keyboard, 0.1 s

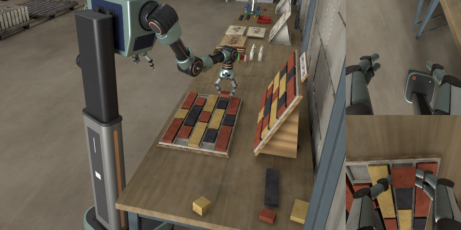R 303 868 1861, 0 100 0, 96 0 -27, 43, tips 0 -30 145, 12 31 146, -12 30 146. L -168 782 2085, 19 91 37, 79 8 -60, 102, tips 0 60 146, 12 -59 147, -12 -59 147. Base. Camera 1791, 0 48 88, 100 0 0

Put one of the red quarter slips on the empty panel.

R> a1 f2 x15
